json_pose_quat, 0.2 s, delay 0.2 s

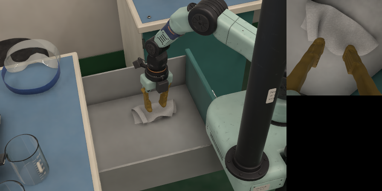R 323 245 57, -2 8 -100, 23 -97 -8, 33. Camera -449 408 889, 70 -11 -71, -23 -97 -7
{"arm": {"position": [0.323, 0.245, 0.057], "rotation": [0.042, -0.992, -0.118, 0.005], "gripper": 0.033}}

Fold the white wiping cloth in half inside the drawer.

{"arm": {"position": [0.322, 0.248, 0.052], "rotation": [0.046, -0.996, -0.079, 0.004]}}
